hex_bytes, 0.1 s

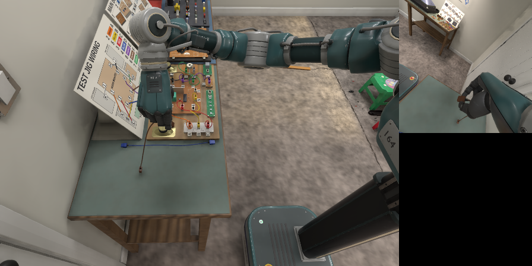R -71 482 368, 6 100 0, 2 0 -100, 3, tips 15 34 124, 16 59 125, 6 45 63, -10 42 56, -22 42 51. Base. Camera 1550, 1 82 57, 100 -1 0

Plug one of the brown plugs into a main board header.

7E07E37958027A37FEFF3800800800800800800800800800800800800800800800800800800
